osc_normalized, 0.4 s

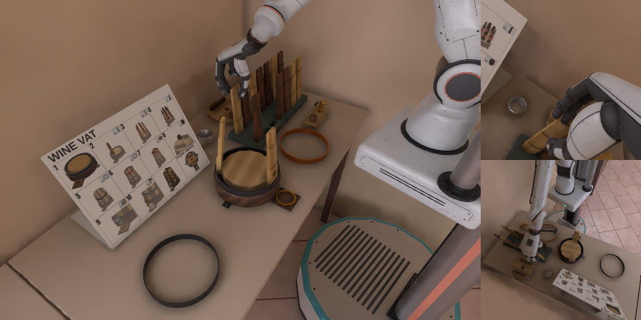R 648 204 954, -6 0 -100, 98 20 -6, 36, tips 21 38 177, 34 95 178, 9 95 178, -14 57 94, -30 55 85. Camera -69 865 1533, 53 -51 -68, -69 -72 0

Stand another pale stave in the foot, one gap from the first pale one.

[0.000, 0.000, 0.000, 0.000, 0.000, 0.000, 0.63, 0.001, 0.032, 0.000, 0.000, -0.041, 0.000, 0.000, -0.036, 0.000, 0.000, 0.000, 0.000, 0.000, 0.000, 0.000]
